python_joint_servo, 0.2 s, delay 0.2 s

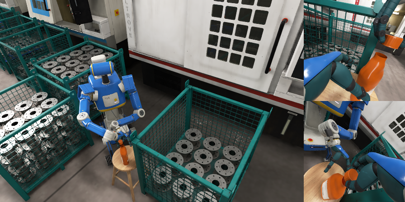R joints 82 34 -67 52 123 -90 -87, 623 -61 732, 0 1 -100, -51 86 1, 30, tips 16 21 124, 24 67 125, 5 66 125. L joints 32 10 -57 100 -31 -97 143, 574 -30 608, 75 -33 -58, -41 -91 0, 96, tips 15 12 123, 21 -106 124, 4 -106 125. Torso joints 332. Base. Camera 1862 -199 2148, -73 27 -63, 39 92 -6
right.servo_j([1.436, 0.601, -1.176, 0.912, 2.150, -1.567, -1.518])
right.gripper.move(0.030)
right.move_thumb(0.016, 0.021, 0.124)
right.move_index(0.024, 0.067, 0.125)
right.move_middle(0.005, 0.066, 0.125)
left.servo_j([0.556, 0.170, -0.992, 1.749, -0.534, -1.693, 2.501])
left.gripper.move(0.096)
left.move_thumb(0.015, 0.012, 0.123)
left.move_index(0.021, -0.106, 0.124)
left.move_middle(0.004, -0.106, 0.125)
torso.move(0.332)
base.move(0.000, 0.000, 0.000)

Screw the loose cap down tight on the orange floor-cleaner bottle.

right.servo_j([1.467, 0.539, -1.183, 0.779, 2.144, -1.623, -1.595])
right.gripper.move(0.016)
right.move_thumb(0.018, 0.052, 0.114)
right.move_index(0.022, 0.051, 0.120)
right.move_middle(0.005, 0.052, 0.119)
left.servo_j([0.641, 0.098, -0.997, 1.480, -0.502, -1.556, 2.607])
